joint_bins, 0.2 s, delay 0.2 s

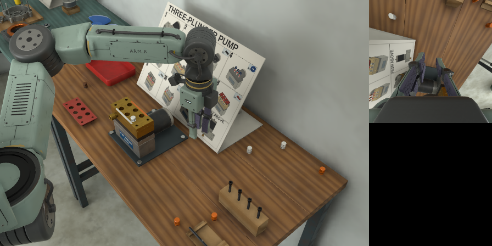R joints -66 109 83 106 -110 -91 30, 686 79 129, -1 0 -100, -95 -32 1, 26. Torso joints 618. Base. Camera 258 -492 826, 41 60 -69, 82 -57 -1

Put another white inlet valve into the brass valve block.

153 124 138 100 134 129 120 54 127 128 128 128
